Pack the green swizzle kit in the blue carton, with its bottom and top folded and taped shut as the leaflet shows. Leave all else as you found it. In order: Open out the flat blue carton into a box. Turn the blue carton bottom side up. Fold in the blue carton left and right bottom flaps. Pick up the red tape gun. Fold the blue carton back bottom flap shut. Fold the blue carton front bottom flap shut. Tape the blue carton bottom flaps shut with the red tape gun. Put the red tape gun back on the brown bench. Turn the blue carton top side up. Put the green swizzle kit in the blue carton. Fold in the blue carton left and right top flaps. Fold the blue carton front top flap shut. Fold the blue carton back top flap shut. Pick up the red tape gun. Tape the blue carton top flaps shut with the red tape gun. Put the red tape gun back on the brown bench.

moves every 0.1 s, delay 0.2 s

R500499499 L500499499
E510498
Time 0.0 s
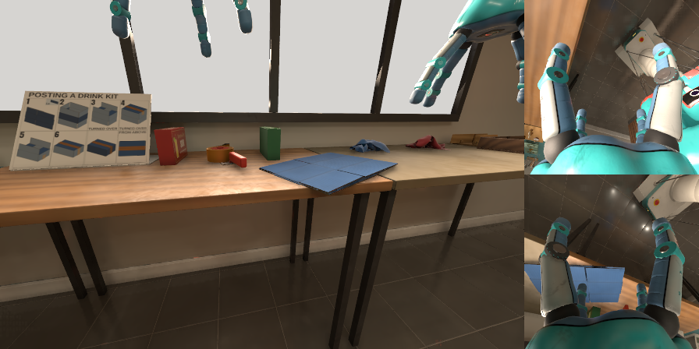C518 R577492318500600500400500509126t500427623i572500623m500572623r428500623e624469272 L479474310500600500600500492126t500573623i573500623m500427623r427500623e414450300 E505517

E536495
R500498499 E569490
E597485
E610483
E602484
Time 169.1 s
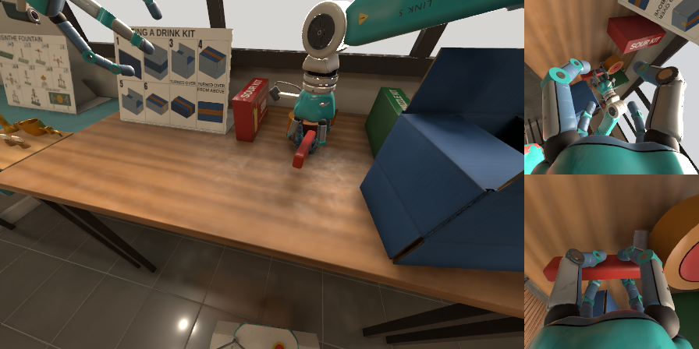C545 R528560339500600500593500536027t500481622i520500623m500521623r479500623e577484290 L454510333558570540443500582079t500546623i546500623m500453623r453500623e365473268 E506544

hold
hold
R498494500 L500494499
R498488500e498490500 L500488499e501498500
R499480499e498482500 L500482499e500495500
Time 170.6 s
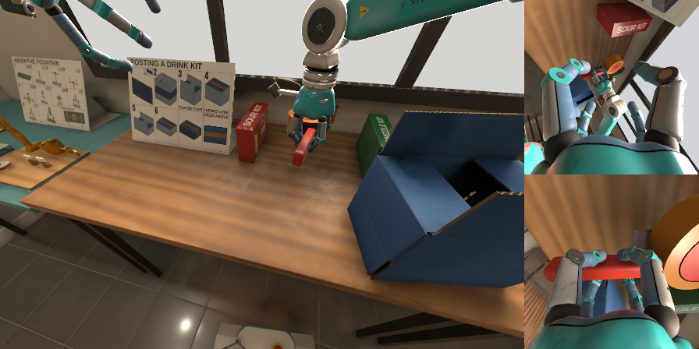C545 R528559339500600500593500536027t500481622i520500623m500521623r479500623e576484290 L454508333558570540443500582079t500546623i546500623m500453623r453500623e366481268 E506544

R500474499t500529481m499459465e500476500 L500476498e501483500
R500475499e499476500 L500476498e501484500
R500479499e498478500 L500480499e502486499
R499485499e498484500 L500486499e502491499
R499492499
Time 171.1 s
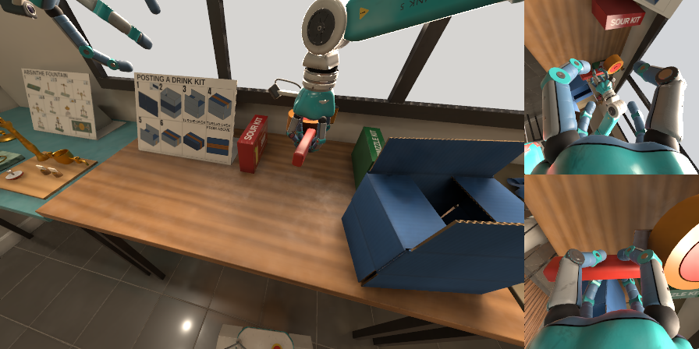C545 R528559339500600500593500536027t500481622i520500623m500521623r479500623e576484290 L454508333558570540443500582079t500546623i546500623m500453623r453500623e367485268 E506544

hold
hold
hold
hold
R507488500501505505500
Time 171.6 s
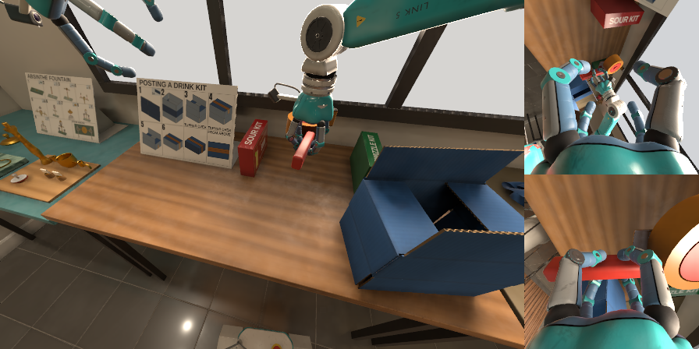C545 R528561339500600500593500536027t500481622i520500623m500521623r479500623e576484289 L454510334558570540443500582079t500546623i546500623m500453623r453500623e367486268 E506544

R514481502501510510500
R518479503502512512500
R516481502501511512500
R514480502501511512500
R514480502501511511500
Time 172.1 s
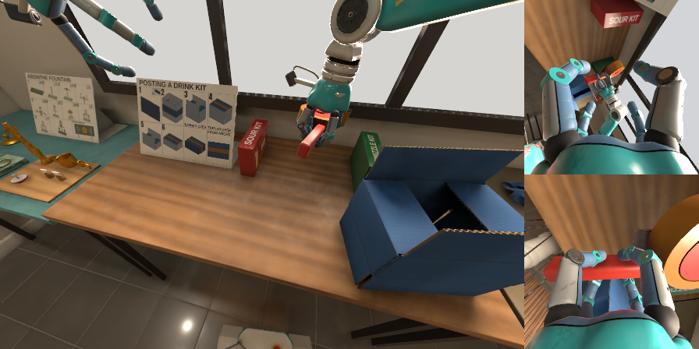C545 R533555340486599501596514523027t500481622i520500623m500521623r479500623e586482288 L454510334558570540443500582079t500546623i546500623m500453623r453500623e367486268 E506544

R515480502501512511500
R515480502501512512500
R515480501501511512500
R514480502501511512500t500528482i460501466m499459464r540501467
R514480502501511512500
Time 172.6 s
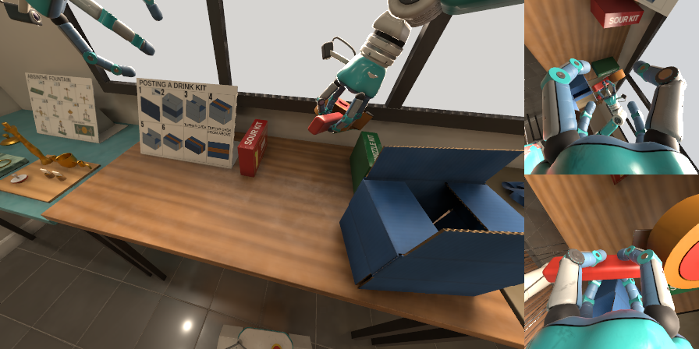C545 R540546341465593506594535502027t500481622i520500623m500521623r479500623e602481284 L454510334558570540443500582079t500546623i546500623m500453623r453500623e367486268 E506544

R515479502501511511500i460501466m499459464r540501467
R516480502501512511500i460501466m499459464r540501467
R515480502501512512500i460501466m499459464r540501467
R515480501501511512500i460501466m499459464r540501467
R514480501501511511500i460501466m499459464r540501467
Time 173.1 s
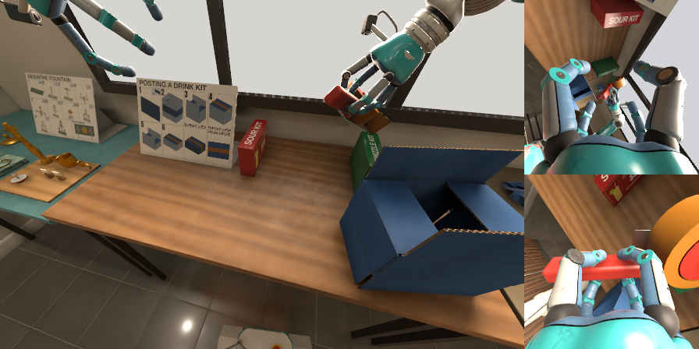C545 R548537343447583515581555483027t500481622i520500623m500521623r479500622e614481276 L454510334558570540443500582079t500546623i546500623m500453623r453500623e367486268 E506544

R514480501501512511500i461501466m499459464r540501467
R514481501501511511500i461501466m499459464r540501467
R515481501501511512500i461501466m499459464r540501467
R515481501501511512500i461501466m499459464r540501467
R515481501501511511500i461501466m499459464r540501467
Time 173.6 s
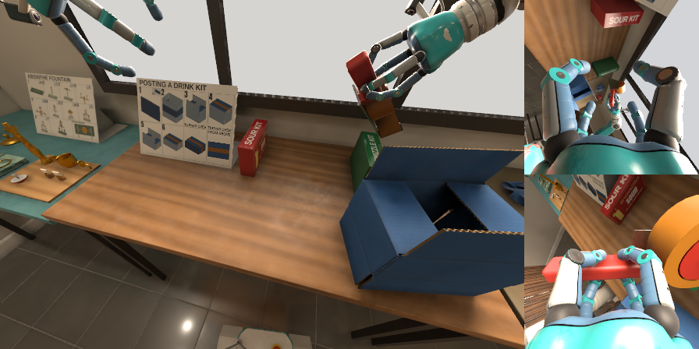C545 R555527345434570527562572467027t500481622i520500623m500521623r479500622e624482268 L454510334558570540443500582079t500546623i546500623m500453623r453500623e367486268 E506544

R514481502501511511500i461501466m499459464r540501467
R515480502501512511500i461501466m499459464r540501467
R515480501501512511500i461501466m499459464r540501467
R514481501500511512500i461501466m499459464r540501467
R514482501500511512500i461501466m499459464r540501467
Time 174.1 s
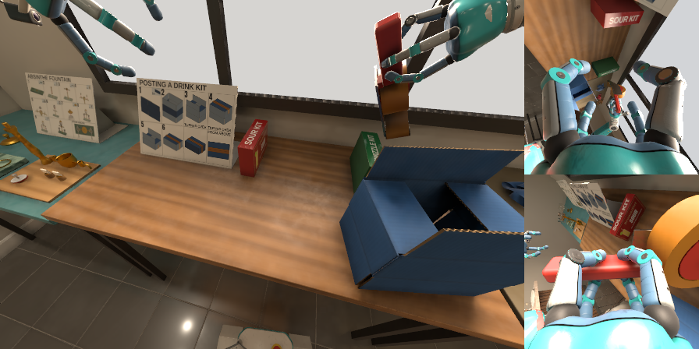C545 R563518347427554543536583456027t500481622i520500622m500521623r479500622e631484259 L454510334558570540443500582079t500546623i546500623m500453623r453500623e367486268 E506544

R514481502501511511500i461501466m499459464r540501467
R513480503501511511500i461501466m499459464r540501468
R513481502501511511500t500528483i461501466m499459464r540501468
R514481501500512512500i461501466m499459464r540501468
R513481500500512512500i461501466m498458464r540501468
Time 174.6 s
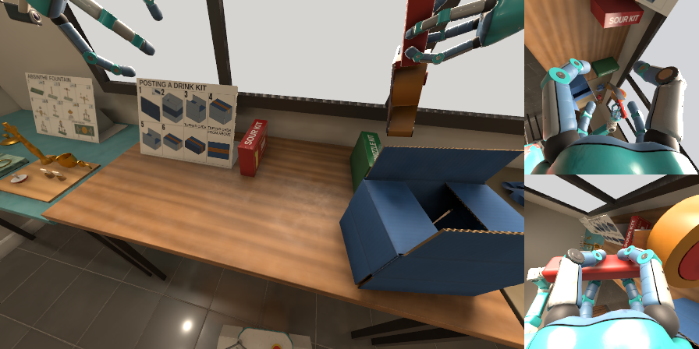C545 R569510349427539556509587452027t500481622i520500622m500521623r479500622e636485252 L454510334558570540443500582079t500546623i546500623m500453623r453500623e367486268 E506544

R513481500501511511500i461501466m498458464r540501468
R513481500501511511500i461501466m498458464r540501468
R514480500500511512500i461501466m498458464r540501468
R514481500500511512500i461501466m498458463r540501467
R513480501501512511500i461501466m498458463r540501467
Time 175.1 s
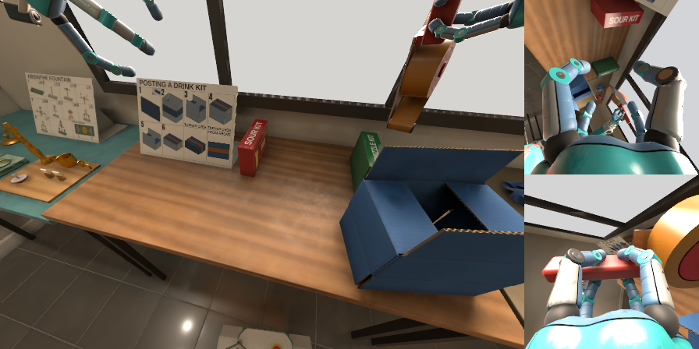C545 R578500350435522572476585453027t500481622i520500622m500521623r479500622e640485245 L454510334558570540443500582079t500546623i546500623m500453623r453500623e367486268 E506544

R512482502500512511500i461501466m498458463r540501467
R513481502500511512500i461501466m498458463r540501467
R513481502500511512500i461501466m498458463r540501467
R513481502500511510500i461501466m498458463r540501467
R507487501500507506500i461501466m498458463r540501467
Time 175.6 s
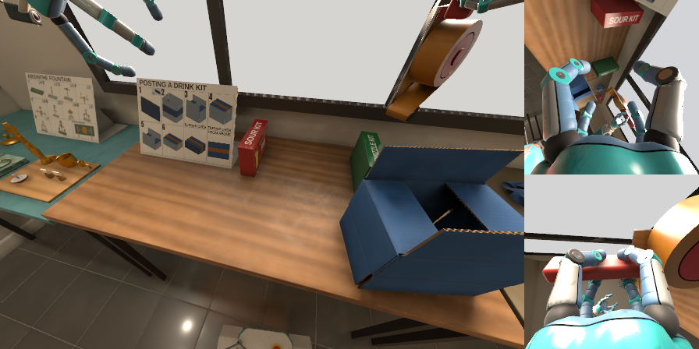C545 R584492352446510584451577460027t500481622i520500622m500521623r479500622e642481241 L454510334558570540443500582079t500546623i546500623m500453623r453500623e367486268 E506544

Ri461501466m498458463r540501467
R500497498500500500500i461501466m498458463r540501467
R500497498i461501466m498458463r540501467
Ri461501466m498458463r540501467
Ri461501466m498458463r540501467
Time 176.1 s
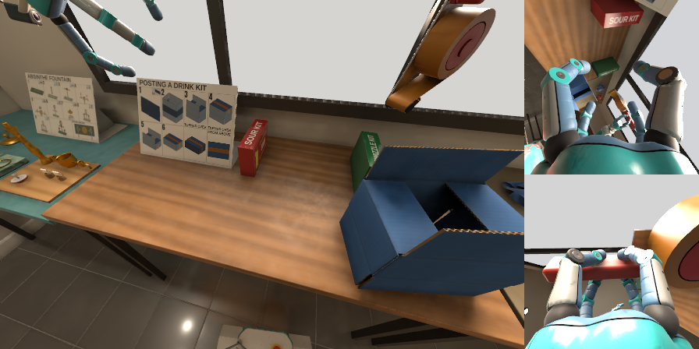C545 R588487353455505589439571465027t500481622i520500622m500521623r479500622e643475240 L454510334558570540443500582079t500546623i546500623m500453623r453500623e367486268 E506544

Ri461501466m498458463r540502467
R499497498i461501466m498458463r540502467
Ri461501466m498458463r540502467
R499497498500500500500i461501466m498458463r540502468
Ri461502466m498458463r540502468
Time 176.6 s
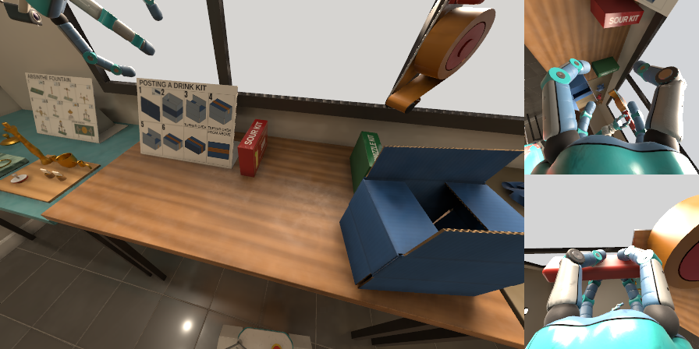C545 R588487353455505589439571465027t500481622i520500622m500521623r479500622e643475240 L454510334558570540443500582079t500546623i546500623m500453623r453500623e367486268 E506544

R500497499i461502466m498458463r540502468
Ri461502466m498458463r540502468 B500500497
Ri461502466m498458463r540502468 B500500487
Ri461502466m498458463r540502468 B500500471
R501497497i461502466m498458463r540502468 B500499456
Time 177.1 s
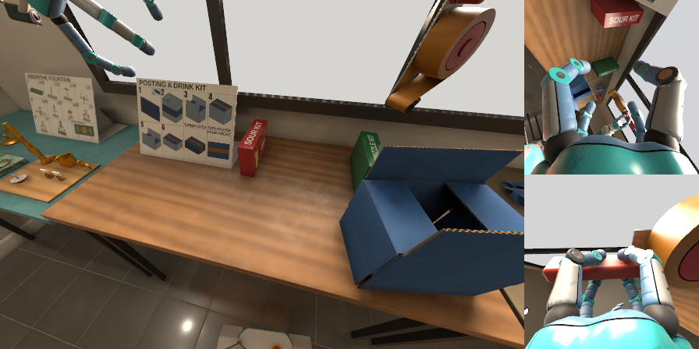C545 R588487353455505589439571465027t500481622i520500622m500521623r479500622e643475241 L454510334558570540443500582079t500546623i546500623m500453623r453500623e367486267 E506544

Ri461502466m498458463r540502468 L501498498 B500498445
R501498499i461502466m498458463r540502468 L501498500 B500496436
R501498499t499527483i461502466m498458463r540502468 B500495429
Ri461502466m498458463r540502468 L501498500 B500493427
Ri461502466m498458463r540502468 B500490429
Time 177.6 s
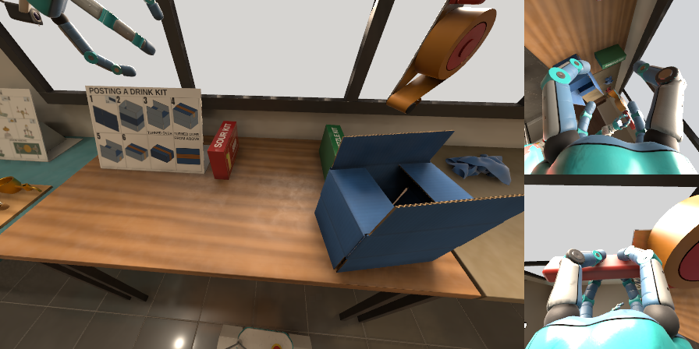C545 R588487353455505589439571465027t500481622i520500622m500521623r479500622e643475244 L454510334558570540443500582079t500546623i546500623m500453623r453500623e366486264 E506544

Ri461502466m498458463r540502468 B500488435
Ri461502466m498458463r540502468 B500485443
Ri461502466m498458463r540502468 L499499499 B500484452
R499497500i461502466m498458463r540502468 B501482464
Ri461502466m498458463r540502468 B502480477
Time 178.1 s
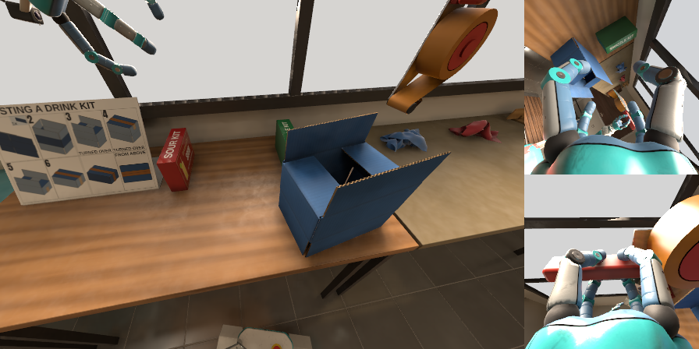C545 R589487352455505589439571465027t500481622i520500622m500521623r479500623e643475242 L455510334558570540443500582079t500546623i546500623m500453623r453500623e366486266 E506544

Ri461502466m498458462r540502467
R498497499i461502466m498458462r540502467
Ri461502466m498458462r540502467 L498498497
Ri461502466m498458462r540502467
Ri461502466m498458462r540502467
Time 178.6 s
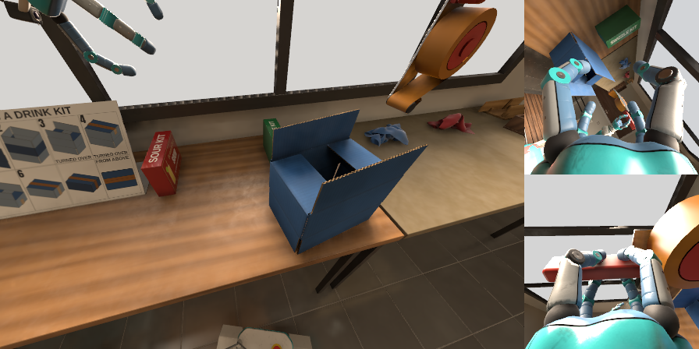C545 R588487353455505589439571465027t500481622i520500622m500521623r479500622e643475240 L454510333558571540443500582079t500546623i546500623m500453623r453500623e367486268 E506544

Ri461502466m498458462r540502467
Ri461502466m498458462r540502467
Ri461502466m498458462r540502467 L500498499
Ri461502467m498458463r540502468
Ri461502467m498458463r540502468
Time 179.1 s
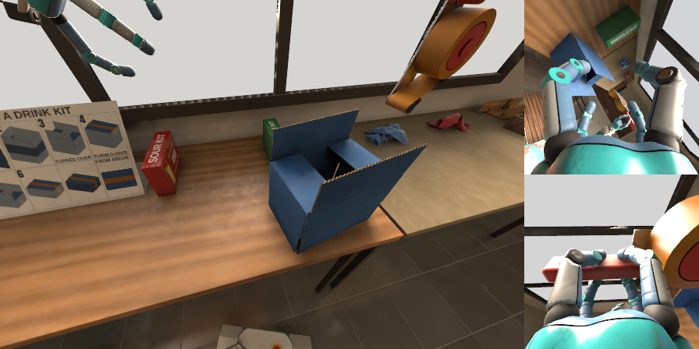C545 R588487353455505589439571465027t500481622i520500622m500521623r479500622e643475240 L454510333558570540443500582079t500546623i546500623m500453623r453500623e367486268 E506544

Ri461502466m498458462r540502467 Lt500502500i502500500m500499500r498500500 B500500500
Ri461502466m498458462r540502467 Lt500515500i516500500m500485500r485500500
Ri461502466m498458462r540502467 Lt500537494i538500494m500463494r463500494
R498498499i461502467m498458463r540502468 L498499498t500547484i549500482m500452482r452500482
R497499503i461502467m498458463r540502468 L498500500t500541476i541500477m500459477r459500477
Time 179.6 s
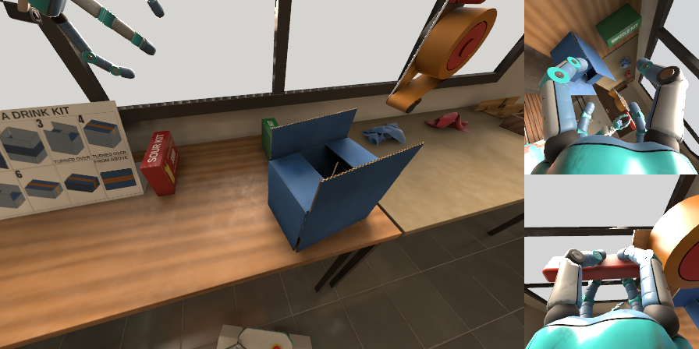C545 R588487353455505589439571465027t500481622i520500622m500521623r479500622e643475240 L454510333558570540443500582097t500555623i555500624m500445624r445500624e367486268 E506544

Ri461502467m498458463r540502468 L498499500t500524481i525500479m500474479r474500479
Ri461502466m498458462r540502467 Lt500511489
Ri461502466m498458462r540502467 L500497496
R501497496t499527484i461502467m498458463r540502468 L501498498
R502501498i461502467m498458463r540502468 L506501499
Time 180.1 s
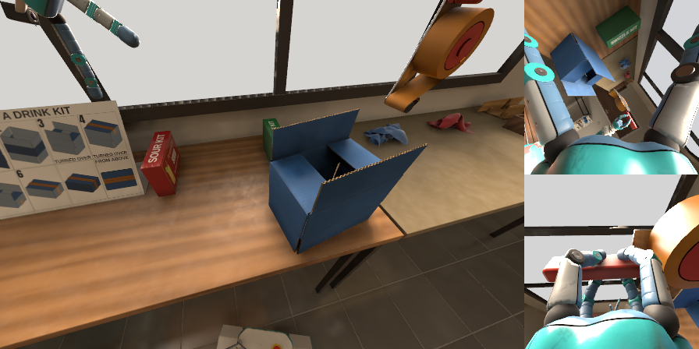C545 R587487353455505589439571465027t500481622i520500622m500521623r479500622e643475241 L454510333558570540443500582126t500603601i603500602m500397601r397500601e367486267 E506544

R502508499i461502466m498458462r540502467 L516507496500501499500
R502513498i461502466m498458462r540502467 L524512492501502498500
R502515497i461502466m498458462r540502467 L526514490502502498500
R502514497i461502466m498458462r540502467 L526514490501502498500
R502514498i461502466m498458462r540502467 L527513491501502498500
